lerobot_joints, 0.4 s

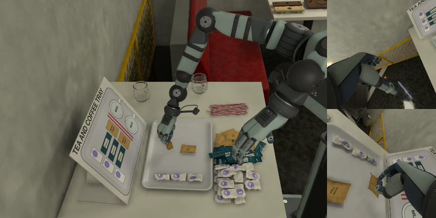R joints 109 46 7 92 -20 -1 -74, 512 -326 74, 7 5 -100, 85 52 8, 0, tips 12 31 91, 16 45 92, 5 37 56, -8 35 49. L joints 163 21 48 114 52 -20 -3, 471 116 457, 0 0 -100, -100 0 0, 81, tips 13 10 103, 18 -89 104, 3 -89 105, -11 -90 102. Torso joints 840. Base. Camera 842 529 1065, -27 -70 -66, -91 42 -7
{"right_j1.pos": 109.3, "right_j2.pos": 46.0, "right_j3.pos": 6.9, "right_j4.pos": 92.3, "right_j5.pos": -20.0, "right_j6.pos": -0.7, "right_j7.pos": -74.0, "right_grip.pos": 0, "right_thumb_x.pos": 12.3, "right_thumb_y.pos": 31.3, "right_thumb_z.pos": 91.3, "right_index_x.pos": 15.6, "right_index_y.pos": 44.8, "right_index_z.pos": 92.3, "right_middle_x.pos": 5.3, "right_middle_y.pos": 36.8, "right_middle_z.pos": 55.6, "right_ring_x.pos": -8.5, "right_ring_y.pos": 35.1, "right_ring_z.pos": 49.3, "left_j1.pos": 162.7, "left_j2.pos": 21.1, "left_j3.pos": 47.9, "left_j4.pos": 113.6, "left_j5.pos": 52.4, "left_j6.pos": -20.1, "left_j7.pos": -3.2, "left_grip.pos": 100, "left_thumb_x.pos": 12.6, "left_thumb_y.pos": 10.3, "left_thumb_z.pos": 103.3, "left_index_x.pos": 17.8, "left_index_y.pos": -89.0, "left_index_z.pos": 104.3, "left_middle_x.pos": 3.4, "left_middle_y.pos": -89.5, "left_middle_z.pos": 105.3, "left_ring_x.pos": -10.6, "left_ring_y.pos": -90.1, "left_ring_z.pos": 102.1, "t1.pos": 840.1, "forward.pos": 0.0, "left.pos": 0.0, "turn_left.pos": 0.0}

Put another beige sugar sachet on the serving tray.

{"right_j1.pos": 107.1, "right_j2.pos": 45.1, "right_j3.pos": 7.2, "right_j4.pos": 87.8, "right_j5.pos": -22.1, "right_j6.pos": -6.1, "right_j7.pos": -75.5, "right_grip.pos": 0, "right_thumb_x.pos": 15.2, "right_thumb_y.pos": 37.0, "right_thumb_z.pos": 88.8, "right_index_x.pos": 16.4, "right_index_y.pos": 39.3, "right_index_z.pos": 89.4, "right_middle_x.pos": 5.2, "right_middle_y.pos": 36.8, "right_middle_z.pos": 56.4, "right_ring_x.pos": -8.4, "right_ring_y.pos": 34.8, "right_ring_z.pos": 49.5, "left_j1.pos": 162.7, "left_j2.pos": 21.0, "left_j3.pos": 47.9, "left_j4.pos": 113.5, "left_j5.pos": 52.3, "left_j6.pos": -20.1, "left_j7.pos": -3.3, "left_grip.pos": 100, "left_thumb_x.pos": 12.6, "left_thumb_y.pos": 10.3, "left_thumb_z.pos": 103.3, "left_index_x.pos": 17.8, "left_index_y.pos": -89.0, "left_index_z.pos": 104.3, "left_middle_x.pos": 3.4, "left_middle_y.pos": -89.5, "left_middle_z.pos": 105.3, "left_ring_x.pos": -10.6, "left_ring_y.pos": -90.1, "left_ring_z.pos": 102.1, "t1.pos": 840.1, "forward.pos": -0.2, "left.pos": 0.0, "turn_left.pos": 0.0}
